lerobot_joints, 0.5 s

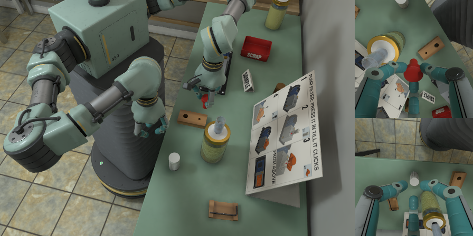R joints 105 41 -84 122 -113 119 132, 393 -168 250, 0 0 -100, 0 100 0, 26, tips 0 -21 147, 18 10 147, -18 10 147. L joints 116 18 -102 100 -97 100 -117, 455 37 261, 0 0 -100, -96 -28 0, 27, tips 0 20 146, 19 -11 146, -20 -11 146. Torso joints 406. Base. Camera 726 -457 943, -35 45 -82, 77 64 2
{"right_j1.pos": 104.6, "right_j2.pos": 41.4, "right_j3.pos": -84.4, "right_j4.pos": 122.5, "right_j5.pos": -113.4, "right_j6.pos": 119.5, "right_j7.pos": 132.0, "right_grip.pos": 18, "right_thumb_x.pos": 0.0, "right_thumb_y.pos": -21.0, "right_thumb_z.pos": 146.9, "right_index_x.pos": 17.9, "right_index_y.pos": 10.4, "right_index_z.pos": 146.8, "right_middle_x.pos": -18.2, "right_middle_y.pos": 10.1, "right_middle_z.pos": 147.0, "left_j1.pos": 116.2, "left_j2.pos": 18.3, "left_j3.pos": -102.0, "left_j4.pos": 99.9, "left_j5.pos": -96.7, "left_j6.pos": 99.5, "left_j7.pos": -116.6, "left_grip.pos": 19, "left_thumb_x.pos": 0.0, "left_thumb_y.pos": 20.4, "left_thumb_z.pos": 146.1, "left_index_x.pos": 18.9, "left_index_y.pos": -10.9, "left_index_z.pos": 146.1, "left_middle_x.pos": -19.5, "left_middle_y.pos": -11.3, "left_middle_z.pos": 146.0, "t1.pos": 406.0, "forward.pos": 0.0, "left.pos": 0.0, "turn_left.pos": 0.0}

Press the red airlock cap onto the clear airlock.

{"right_j1.pos": 104.6, "right_j2.pos": 41.4, "right_j3.pos": -84.4, "right_j4.pos": 122.5, "right_j5.pos": -113.4, "right_j6.pos": 119.5, "right_j7.pos": 132.0, "right_grip.pos": 18, "right_thumb_x.pos": 0.0, "right_thumb_y.pos": -20.9, "right_thumb_z.pos": 147.0, "right_index_x.pos": 17.8, "right_index_y.pos": 10.4, "right_index_z.pos": 146.8, "right_middle_x.pos": -17.8, "right_middle_y.pos": 10.0, "right_middle_z.pos": 146.5, "left_j1.pos": 118.5, "left_j2.pos": 8.1, "left_j3.pos": -106.0, "left_j4.pos": 71.9, "left_j5.pos": -94.0, "left_j6.pos": 107.5, "left_j7.pos": -138.3, "left_grip.pos": 9, "left_thumb_x.pos": 0.0, "left_thumb_y.pos": -3.0, "left_thumb_z.pos": 133.2, "left_index_x.pos": -10.1, "left_index_y.pos": 6.0, "left_index_z.pos": 126.3, "left_middle_x.pos": 9.9, "left_middle_y.pos": 5.4, "left_middle_z.pos": 126.7, "t1.pos": 405.9, "forward.pos": 0.1, "left.pos": 0.1, "turn_left.pos": 0.0}
